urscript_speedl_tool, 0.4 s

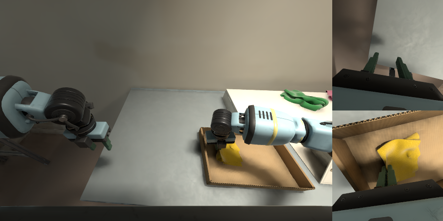R 257 542 276, 25 97 0, 97 -25 -6, 4. L -242 407 209, 0 100 0, 100 0 0, 50. Base. Head 0 46. Camera 573, 0 72 70, 100 0 0

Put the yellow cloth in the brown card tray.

speedl(in_tool([0.000, -0.005, -0.002, 0.07, 0.00, 0.00]), a=5) # right
rq_move(214) # right
speedl(in_tool([0.000, 0.000, 0.000, 0.00, 0.00, 0.00]), a=5) # left
rq_move(140) # left
set_base([0.000, 0.000, 0.000])
set_head([0.00, 0.00])
